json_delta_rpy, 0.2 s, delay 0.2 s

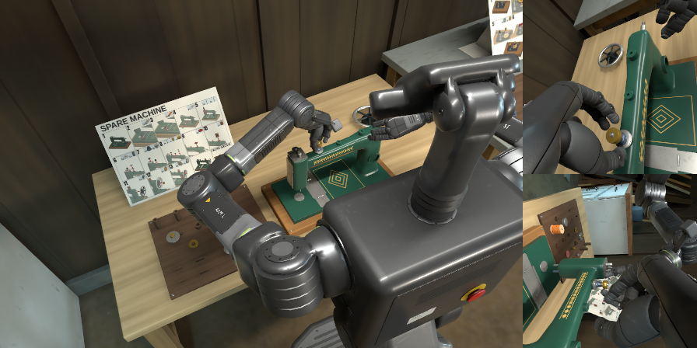R 400 -213 280, 66 32 -68, -27 94 19, 10, tips 15 29 124, 15 64 125, 6 43 75, -10 40 66, -22 39 59. L 468 -72 250, 0 0 -100, -58 82 0, 29, tips 15 -24 124, 24 -69 125, 6 -69 125, -10 -40 66, -21 -40 60. Base. Camera -245 318 1036, 64 -18 -75, -36 -93 -8

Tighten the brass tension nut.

{"left": {"grip": 0.23, "thumb": {"thumb_x": -0.1, "thumb_y": -5.0, "thumb_z": -0.1}, "index": {"index_x": 0.0, "index_y": 5.0, "index_z": 0.0}, "middle": {"middle_x": 0.0, "middle_y": 5.2, "middle_z": -0.1}}}
